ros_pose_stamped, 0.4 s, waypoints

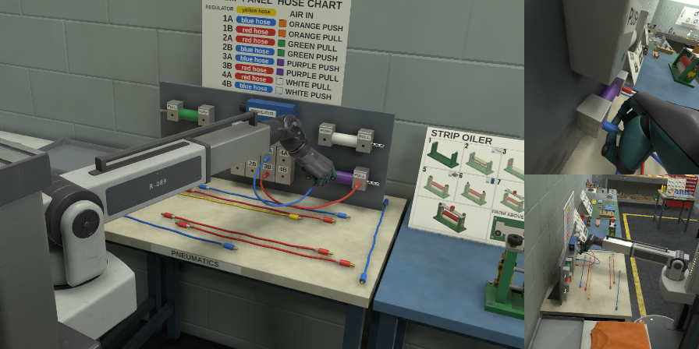R 841 -186 81, 38 16 -91, 20 -98 -9, 0, tips 17 37 103, 19 59 103, 7 32 69, -8 28 64, -17 31 56. Base. Camera -560 -793 719, 80 46 -38, 51 -86 4
pose: {position: {x: 0.8413, y: -0.1860, z: 0.0809}, orientation: {x: -0.973, y: -0.089, z: -0.202, w: 0.065}}
gripper: {position: 0.0000}
thumb: {thumb_x: 0.0167, thumb_y: 0.0370, thumb_z: 0.1029}
index: {index_x: 0.0188, index_y: 0.0594, index_z: 0.1031}
middle: {middle_x: 0.0069, middle_y: 0.0324, middle_z: 0.0694}
ring: {ring_x: -0.0079, ring_y: 0.0285, ring_z: 0.0635}
little: {little_x: -0.0169, little_y: 0.0311, little_z: 0.0558}
base: {forward: 0.0000, left: 0.0000, turn_left: 0.000}

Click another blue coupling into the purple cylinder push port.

pose: {position: {x: 0.8431, y: -0.1836, z: 0.0801}, orientation: {x: -0.973, y: -0.095, z: -0.201, w: 0.064}}
gripper: {position: 0.0004}
thumb: {thumb_x: 0.0220, thumb_y: 0.0617, thumb_z: 0.0842}
index: {index_x: 0.0254, index_y: 0.0356, index_z: 0.0826}
middle: {middle_x: 0.0069, middle_y: 0.0328, middle_z: 0.0693}
ring: {ring_x: -0.0086, ring_y: 0.0286, ring_z: 0.0620}
little: {little_x: -0.0161, little_y: 0.0312, little_z: 0.0570}
base: {forward: 0.0001, left: 0.0001, turn_left: 0.001}
